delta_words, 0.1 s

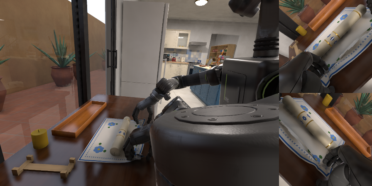R 40 349 643, 0 100 0, -99 0 -13, 42, tips 15 18 125, 21 75 126, 4 74 125, -13 75 122, -28 76 109. L 25 349 396, 0 100 0, 96 0 -28, 42, tips 15 -18 125, 21 -75 126, 4 -74 125, -12 -74 122, -28 -76 109. Base. Camera 1145, 2 28 96, 100 -6 0

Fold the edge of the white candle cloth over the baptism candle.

R close 8t500504500i500495500m500495500r500495500l500495500 L right 0 close 9t500495500i500507500m500505500r500505500l500505500 B500500500
